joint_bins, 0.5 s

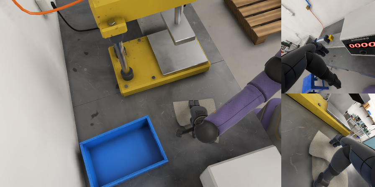R joints 14 3 28 69 -34 -105 126, 289 -471 8, -2 -1 -100, -90 -43 2, 83, tips 16 -23 98, 26 104 99, 7 104 99. L joints 44 4 -75 114 6 -112 77, 347 -41 250, 0 0 -100, -100 0 0, 83, tips 17 11 104, 26 -92 107, 7 -92 107. Torso joints 499. Camera 618 -421 868, -35 -30 -89, -48 87 -11

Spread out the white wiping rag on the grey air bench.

134 128 127 116 127 133 133 255 128 120 118 128 136 122 128 136 122 128 128 128 128 128 128 128 255 128 128 128 128 128 128 128 128 128 128
